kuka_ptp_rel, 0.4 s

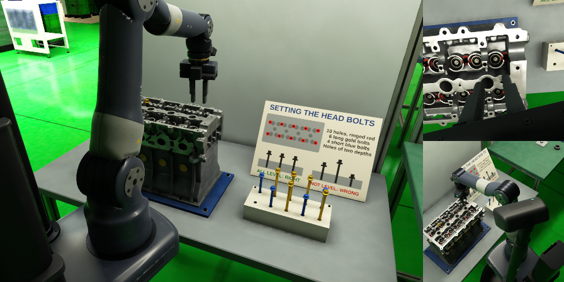R joints -12 23 80 0 77 -13, 487 93 349, 0 1 -100, 41 -91 -1, 27. Torso joints 472. Base. Camera -267 -494 718, 71 51 -48, 58 -81 1

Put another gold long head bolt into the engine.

PTP_REL {A1 12.59, A2 1.13, A3 -0.01, A4 0.03, A5 -1.10, A6 -12.60}
